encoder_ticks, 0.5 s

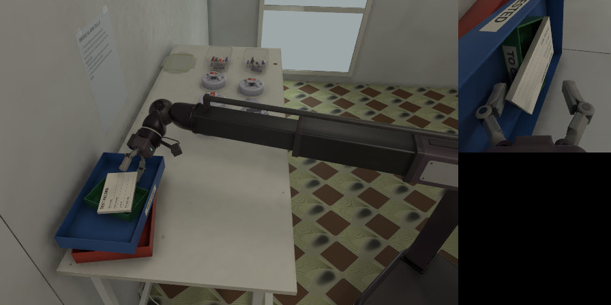R joints 56 242 244 66 -84 3, 749 -718 91, 81 42 -41, 36 19 91, 62. Torso joints 520. Camera 938 -102 682, -49 -58 -66, -77 64 0
2684,242,244,2797,1094,2077,62,520

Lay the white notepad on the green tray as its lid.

2711,230,232,2903,1071,2061,62,520
